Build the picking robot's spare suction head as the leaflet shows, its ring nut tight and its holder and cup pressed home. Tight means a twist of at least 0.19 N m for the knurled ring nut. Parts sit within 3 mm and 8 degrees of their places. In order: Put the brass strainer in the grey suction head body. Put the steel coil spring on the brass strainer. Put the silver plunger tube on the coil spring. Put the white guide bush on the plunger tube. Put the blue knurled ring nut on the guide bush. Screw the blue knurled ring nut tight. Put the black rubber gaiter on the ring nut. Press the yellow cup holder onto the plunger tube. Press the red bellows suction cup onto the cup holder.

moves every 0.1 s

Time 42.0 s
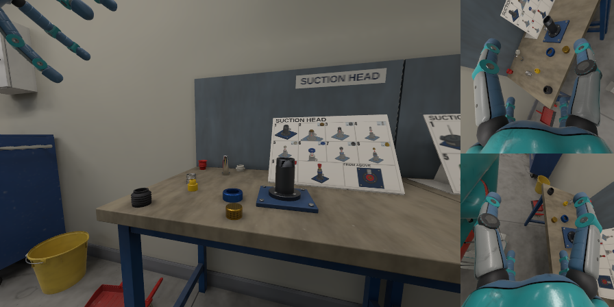C507 R538472262427549547564527572126t500427623i572500623m500572623r428500623e627496223 L444461316565550557565501424126t500573623i573500623m500427623r427500623e365493291 E527507

R500499499 L500499499
R500497499e502496497 L500497499
R500492499e504487493 L499492499e503496504
R499486499e505478489 L499486499e505491506
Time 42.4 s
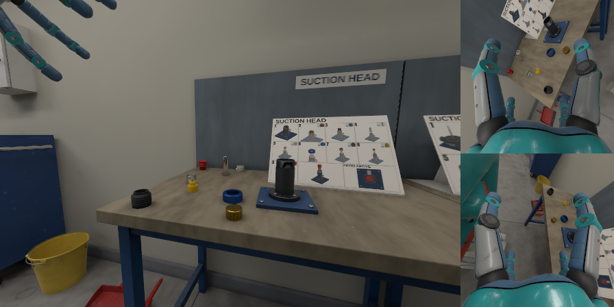C507 R538472262427549548564527572126t500427623i572500623m500572623r428500623e628495222 L444461316565550557565501424126t500573623i573500623m500427623r427500623e366493291 E527507

R499480499e505473488 L500481499e505486505
R500476499e504469488 L500476499e504480504
R500472499e504466490 L500472499e503475504
R500471500e503466492 L500471499e502474503
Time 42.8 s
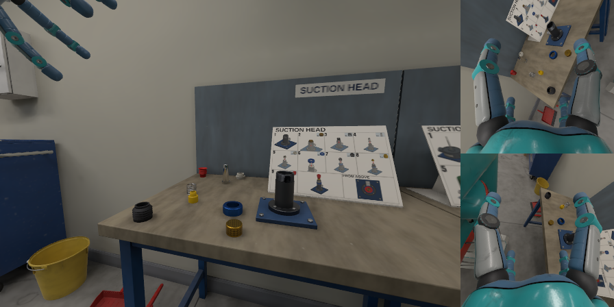C507 R538471262427549547564527572126t500427623i572500623m500572623r428500623e630492217 L444460316565550557565501424126t500573623i573500623m500427623r427500623e368494294 E527507

R500474500e502470493 L500473499e502476502
R500476499e501474493 L499476500e502479501
R500476499e501474494 L499476500e502480501
R500477500e501474494 L500476500e502480501
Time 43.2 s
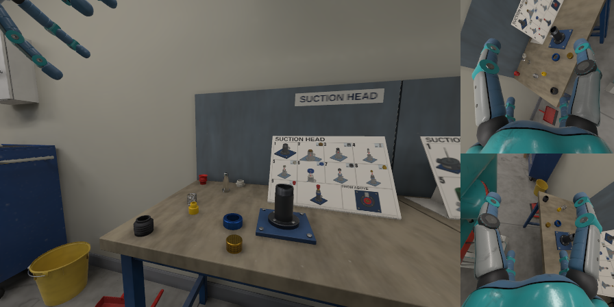C507 R538471262427549547564527572126t500427623i572500623m500572623r428500623e630490215 L444460316565550557565501424126t500573623i573500623m500427623r427500623e368495295 E527507

R500476500e501473494 L500476499e502479501
R500477500e501475494 L500477499e502480501
R499476499e501474495 L500476500e502479501
R499477499e501474495 L500477500e502480501
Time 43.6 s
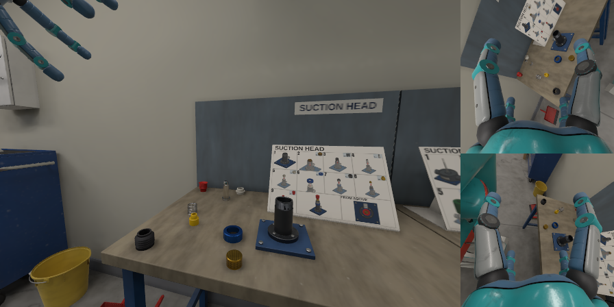C507 R538472262427549547564527572126t500427623i572500623m500572623r428500623e631488213 L444460316565550557565501424126t500573623i573500623m500427623r427500623e369495295 E527507

R500476500e501473495 L500476500e502479501
R500477500e501474494 L500477499e502480502
R500480499e501476494 L500480499e503483502
R500485499e502480493 L500485500e503489501
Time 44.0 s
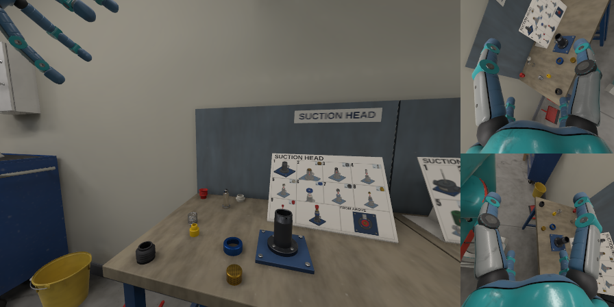C507 R538473262427549547564527572126t500427623i572500623m500572623r428500623e631487210 L444462316565550557565501424126t500573623i573500623m500427623r427500623e370497296 E527507

R500491500e502487494 L500491500e503494502
Re501494497
hold
hold
hold
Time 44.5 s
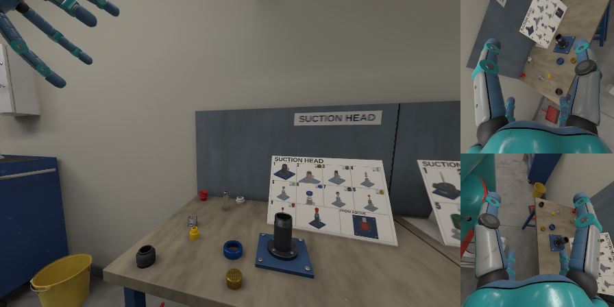C507 R538474263427549547564527572126t500427623i572500623m500572623r428500623e632486209 L444463316565550557565501424126t500573623i573500623m500427623r427500623e371497297 E527507

hold
B505500507
B515500521
B525501539
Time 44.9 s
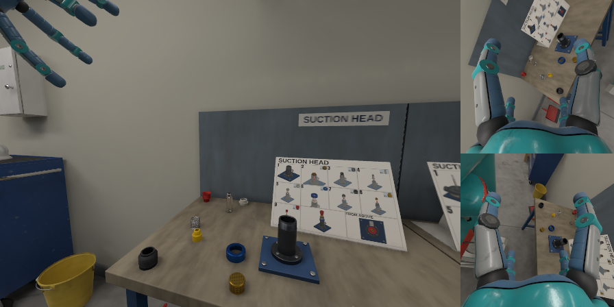C506 R538474262427548548564526572126t500427623i572500623m500572623r428500623e631486206 L444462316565550557565501424126t500573623i573500623m500427623r427500623e372497298 E527507

L500500504 B534501553
B541502564
R500499500 L500499499 B546504570
R499499501 B548505570
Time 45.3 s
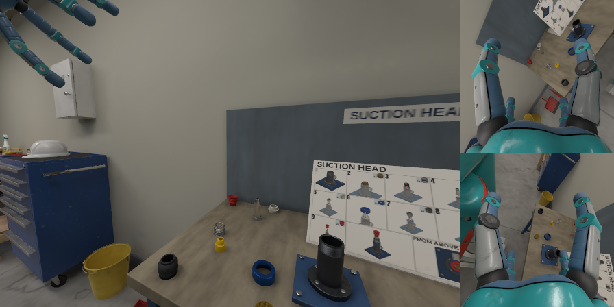C506 R538474263427549548564527572126t500427623i572500623m500572623r428500623e630486203 L444462316565550557565501424126t500573623i573500623m500427623r427500623e372497298 E527507

B547506564
B542507553
B534508534
B524510512
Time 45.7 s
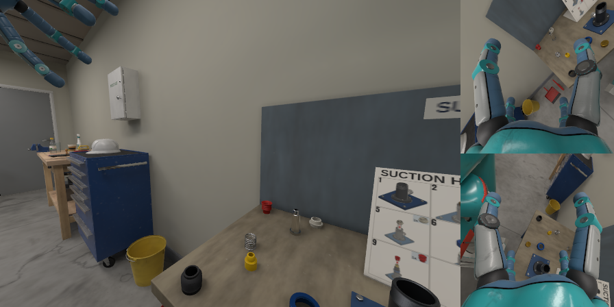C507 R538474263426549547564527572126t500427623i572500623m500572623r428500623e631485206 L444463316565550557565501424126t500573623i573500623m500427623r427500623e371497297 E527507

R500498497 L500498498 B513511496
B508512481
B512511472
L499499500 B521510458
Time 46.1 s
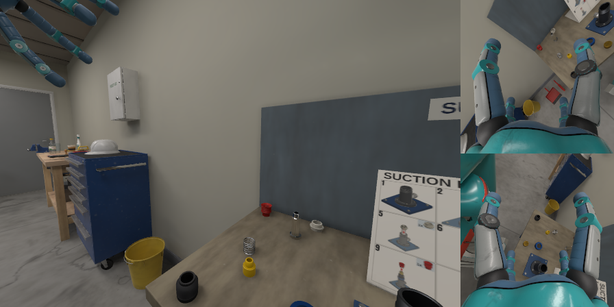C506 R538473262427549548564526572126t500427623i572500623m500572623r428500623e632486209 L444462316565550557565501424126t500573623i573500623m500427623r427500623e371497296 E527507

R501500504 L502500505 B531508435
B538507416
L503499501500501500500 B543506405
R499498498 B544503403
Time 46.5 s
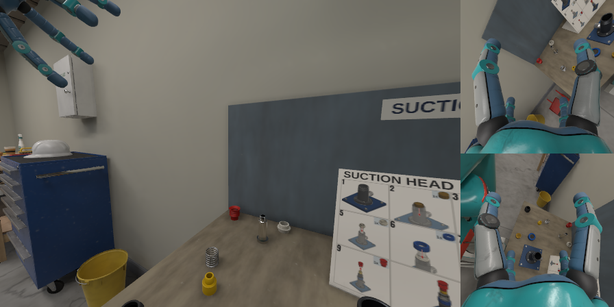C506 R538473262427549548564526572126t500427623i572500623m500572623r428500623e631486211 L444463317566550557565501424126t500573623i573500623m500427623r427500623e368497292 E527507

R501499499 B542501409
B536500421
B528498439
L497498496 B518496465
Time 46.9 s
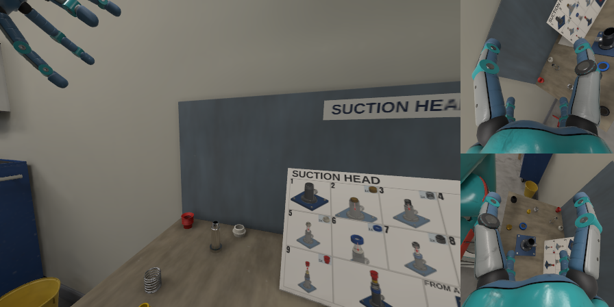C507 R538474262427549547564527572126t500427623i572500623m500572623r428500623e631485209 L444463317566550556565501424126t500573623i573500623m500427623r427500623e370497294 E527507

hold
R498498499 L497498496500499500500
hold
hold
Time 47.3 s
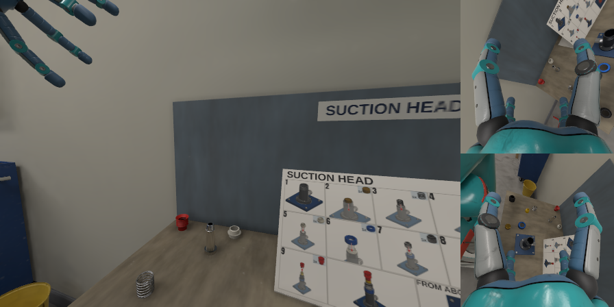C506 R538473263427549547564527572126t500427623i572500623m500572623r428500623e632485209 L444462316565550557565501424126t500573623i573500623m500427623r427500623e371497297 E527507

hold
hold
R499499498
hold
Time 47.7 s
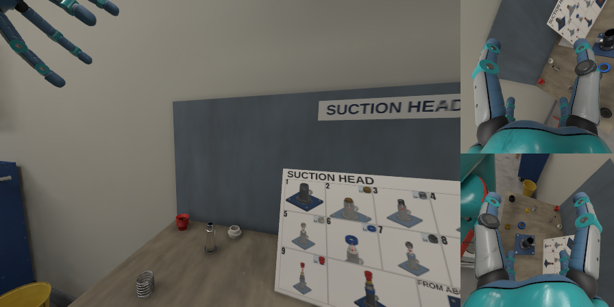C507 R538474263427549547564527572126t500427623i572500623m500572623r428500623e632485209 L444462316565550557565501424126t500573623i573500623m500427623r427500623e371497297 E527507

R500499499
hold
B500500500 E499505
E493526
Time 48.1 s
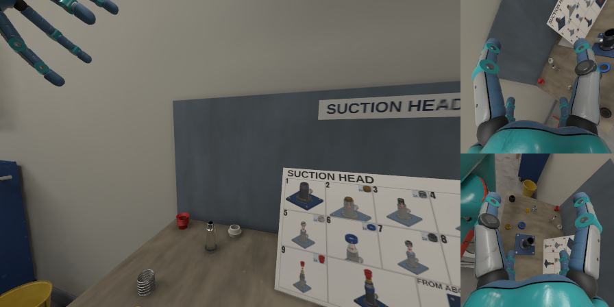C507 R538473263426549547564527572126t500427623i572500623m500572623r428500623e632485209 L444462316565550557565501424126t500573623i573500623m500427623r427500623e371497296 E527507

E485558
E476592
E471614
E469620
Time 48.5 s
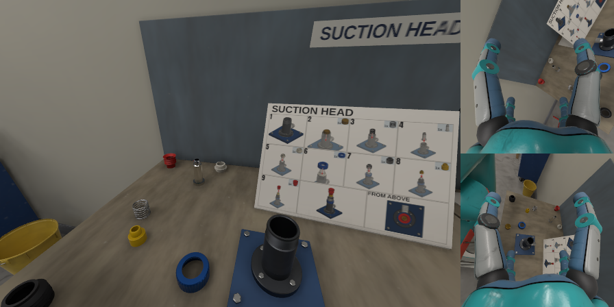C529 R534464267422549540556527578126t500427623i572500623m500572623r428500623e633476224 L435453311559550563573501431126t500573623i573500623m500427623r427500623e364488284 E521529

E473606
E480576
hold
hold
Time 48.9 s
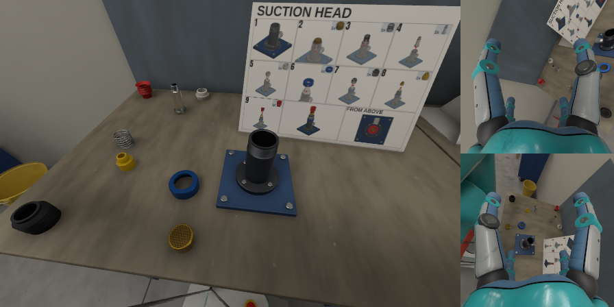C547 R531457274419549533549527583126t500427623i572500623m500572623r428500623e633469239 L428446309553550568578501438126t500573623i573500623m500427623r427500623e360481276 E516547

hold
hold
hold
hold
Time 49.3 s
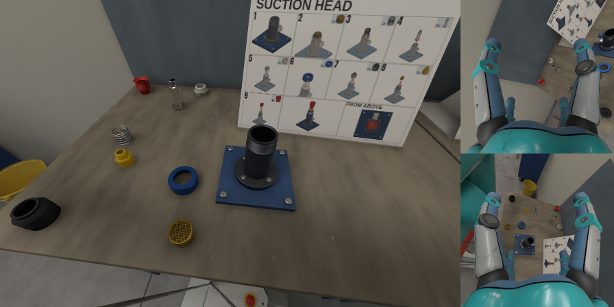C548 R530457274419549532549527583126t500427623i572500623m500572623r428500623e633469239 L428446309553550568579501438126t500573623i573500623m500427623r427500623e360480276 E516548

hold
Lt500496500i513500493m500504500r504500500
Lt500484504i515500492m500518505r519500505
Lt500483504m500518504r521500505
Lt500483503m500518503r521500504
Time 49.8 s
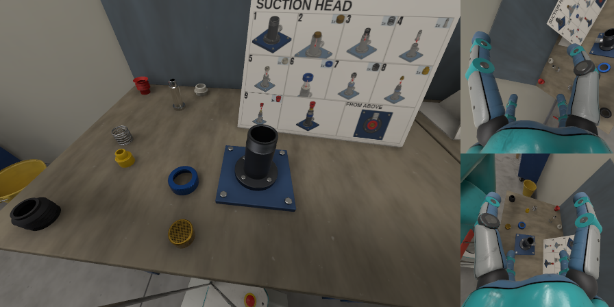C548 R530457274419549532549527583126t500427623i572500623m500572623r428500623e633469239 L428446309553550568579501438108t500561626i585500617m500439626r440500627e360480276 E516548

Lt500488501m500512501r521500502
Lt500491500i501500499m500509500r521500500
Lt500492499m500508499r521500498
Lt500493499m500507499r521500497
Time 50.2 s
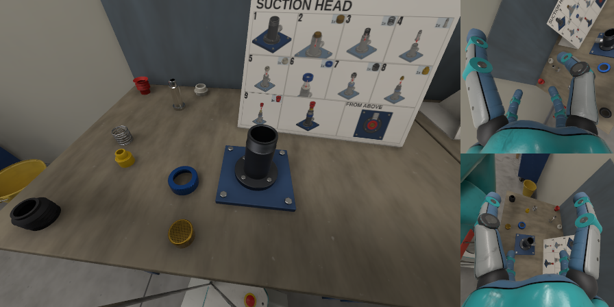C548 R530457274419549532549527583126t500427623i572500623m500572623r428500623e633469239 L428446309553550568579501438081t500547627i587500615m500452627r464500628e360480276 E516548

Lt500493497m500506498r520500495
Lt500492497m500506498r520500494
Lm500506498r519500492
Lm500505498r518500491
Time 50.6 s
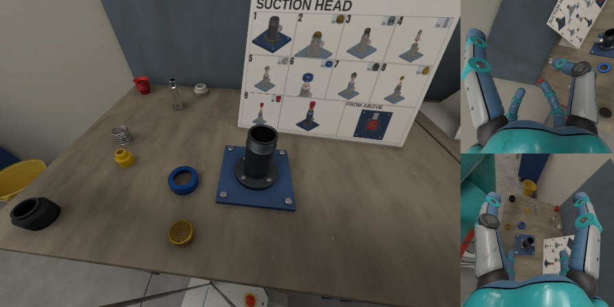C548 R530457274419549532549527583126t500427623i572500623m500572623r428500623e633469239 L428446309553550568579501438064t500538624i588500615m500460625r487500622e360480276 E516548

Lr517500490
Lr516500488
L500498499r515500487
Lr514500486
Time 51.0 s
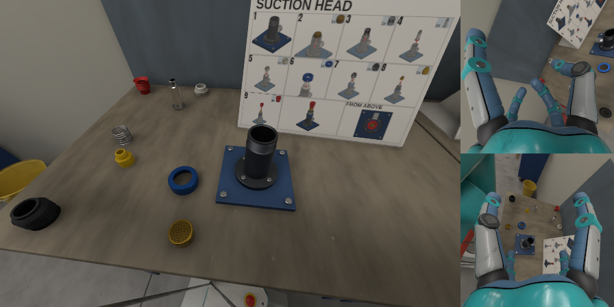C548 R530457274419549532549527583126t500427623i572500623m500572623r428500623e633469239 L428446309553550568579501438060t500537623i588500615m500463623r507500609e360480276 E516548

Lr511500486
Lr508500489
Lr504500491
Lr502500492
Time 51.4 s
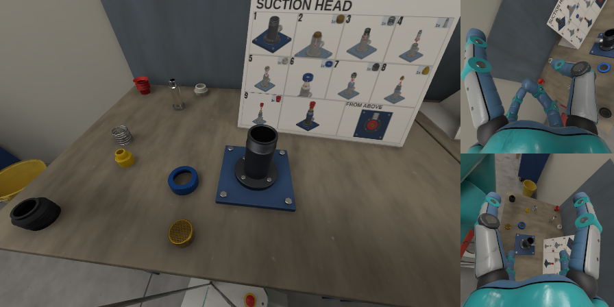C548 R530457274419549532549527583126t500427623i572500623m500572623r428500623e633469239 L428446309553550568579501438060t500537623i588500615m500463623r518500595e360480276 E516548

L500505503500502500500r501500493
L501516511500506501500r500500493
L500527522499510502500r500500494
L498533533499513503500r500500494
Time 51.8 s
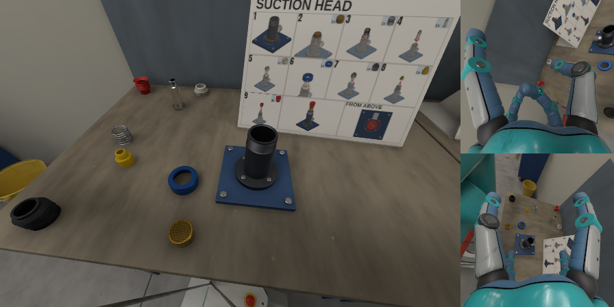C548 R530457274419549532549527583126t500427623i572500623m500572623r428500623e633469239 L428452314558551563573502432060t500537623i588500615m500463623r518500586e363489276 E516548

L498538535500514503500r499500494
L502544530500515504500r499500494
L507548520500515504500
L511550509499515503500
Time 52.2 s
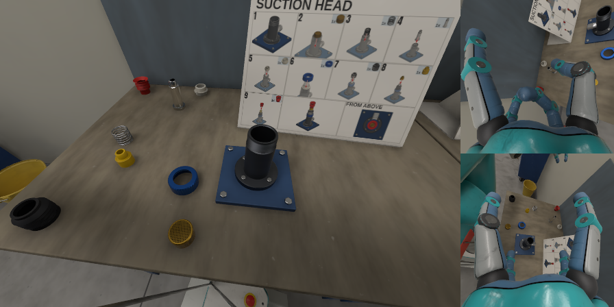C548 R530457274419549532549527583126t500427623i572500623m500572623r428500623e633469239 L430471326568555549556504417060t500537623i588500615m500463623r517500580e369505273 E516548

L514550499499515503500
L517549492500515504500
L519548486500514504500
L520546481499515503500
